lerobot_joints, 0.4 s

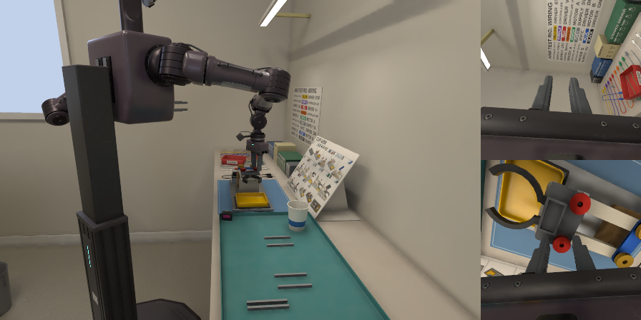R joints 77 42 -95 90 -76 -9 154, 487 -202 1009, 0 0 -100, 28 96 0, 32. L joints -50 33 28 141 -11 2 133, 446 263 1258, 94 -35 1, 1 0 -100, 24. Torso joints 916. Base. Camera -413 -919 1349, 72 65 -26, 67 -74 2
{"right_j1.pos": 77.5, "right_j2.pos": 41.9, "right_j3.pos": -95.3, "right_j4.pos": 90.4, "right_j5.pos": -76.2, "right_j6.pos": -9.3, "right_j7.pos": 154.1, "right_grip.pos": 29, "left_j1.pos": -49.7, "left_j2.pos": 33.5, "left_j3.pos": 28.3, "left_j4.pos": 141.3, "left_j5.pos": -10.9, "left_j6.pos": 2.5, "left_j7.pos": 133.0, "left_grip.pos": 22, "t1.pos": 915.7, "forward.pos": 0.0, "left.pos": 0.0, "turn_left.pos": 0.0}

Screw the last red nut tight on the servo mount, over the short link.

{"right_j1.pos": 82.4, "right_j2.pos": 40.8, "right_j3.pos": -102.2, "right_j4.pos": 90.8, "right_j5.pos": -73.0, "right_j6.pos": -5.9, "right_j7.pos": 105.3, "right_grip.pos": 29, "left_j1.pos": -49.7, "left_j2.pos": 33.5, "left_j3.pos": 28.4, "left_j4.pos": 141.4, "left_j5.pos": -11.0, "left_j6.pos": 2.4, "left_j7.pos": 133.1, "left_grip.pos": 22, "t1.pos": 915.2, "forward.pos": 0.1, "left.pos": 0.1, "turn_left.pos": 0.0}
